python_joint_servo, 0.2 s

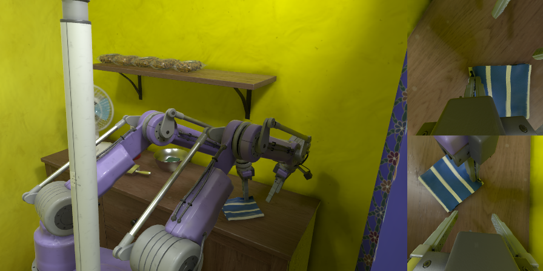R joints 6 53 109 18 87 -95, 656 -176 866, 1 31 -95, 100 -4 0, 80. L joints -18 57 112 2 79 -27, 650 -60 820, 9 -10 -99, -71 -71 0, 2. Torso joints 327. Camera -427 -512 1508, 80 50 -34, 53 -85 2
right.servo_j([0.107, 0.931, 1.901, 0.321, 1.517, -1.660])
right.gripper.move(0.080)
left.servo_j([-0.319, 1.002, 1.961, 0.037, 1.376, -0.472])
left.gripper.move(0.002)
torso.move(0.327)

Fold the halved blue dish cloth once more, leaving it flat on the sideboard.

left.gripper.move(0.004)
